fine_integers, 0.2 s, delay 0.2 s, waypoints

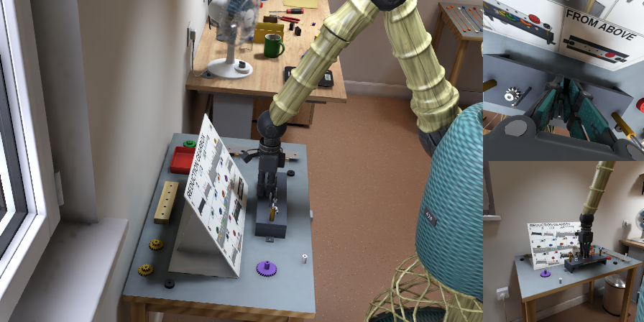R 584 -295 74, -1 0 -100, -27 -96 0, 12. Camera 1021 1069 1123, -21 -81 -55, -98 21 7
58426,-29461,7389,-31113,4221,90,1237

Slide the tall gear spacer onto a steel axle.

58382,-29448,7604,-31114,4224,91,1895
